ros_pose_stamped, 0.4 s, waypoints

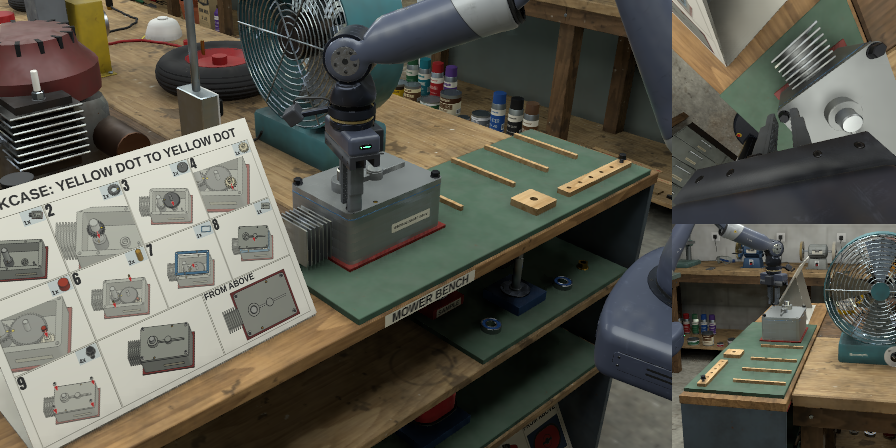R 548 187 129, -1 1 -100, 82 -57 -1, 20. Base. Camera -48 1046 653, 52 -71 -48, -81 -59 0
pose: {position: {x: 0.5483, y: 0.1869, z: 0.1291}, orientation: {x: -0.886, y: -0.463, z: 0.001, w: 0.005}}
gripper: {position: 0.0201}
base: {forward: 0.0000, left: 0.0000, turn_left: 0.000}

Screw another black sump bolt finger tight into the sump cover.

pose: {position: {x: 0.5484, y: 0.1868, z: 0.1290}, orientation: {x: -0.887, y: -0.461, z: 0.002, w: 0.004}}
gripper: {position: 0.0131}
base: {forward: 0.0000, left: 0.0001, turn_left: 0.000}
